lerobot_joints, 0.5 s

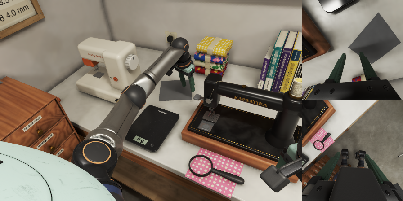R joints 107 -1 -68 70 99 -115 76, 409 37 1030, 0 0 -100, 0 -100 0, 80. L joints 61 64 -27 42 54 -94 -7, 438 678 821, 15 8 -99, -45 89 0, 44. Torso joints 214. Camera 178 -86 1468, 8 75 -66, 97 -22 -14
{"right_j1.pos": 106.9, "right_j2.pos": -1.3, "right_j3.pos": -68.2, "right_j4.pos": 69.5, "right_j5.pos": 99.5, "right_j6.pos": -115.4, "right_j7.pos": 76.3, "right_grip.pos": 100, "left_j1.pos": 61.4, "left_j2.pos": 63.9, "left_j3.pos": -26.8, "left_j4.pos": 41.9, "left_j5.pos": 54.3, "left_j6.pos": -94.0, "left_j7.pos": -6.7, "left_grip.pos": 55, "t1.pos": 213.8}

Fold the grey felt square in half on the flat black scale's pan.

{"right_j1.pos": 106.9, "right_j2.pos": -1.4, "right_j3.pos": -68.2, "right_j4.pos": 69.5, "right_j5.pos": 99.5, "right_j6.pos": -115.4, "right_j7.pos": 76.3, "right_grip.pos": 100, "left_j1.pos": 60.1, "left_j2.pos": 63.7, "left_j3.pos": -26.5, "left_j4.pos": 41.2, "left_j5.pos": 54.7, "left_j6.pos": -92.6, "left_j7.pos": -7.2, "left_grip.pos": 41, "t1.pos": 213.8}
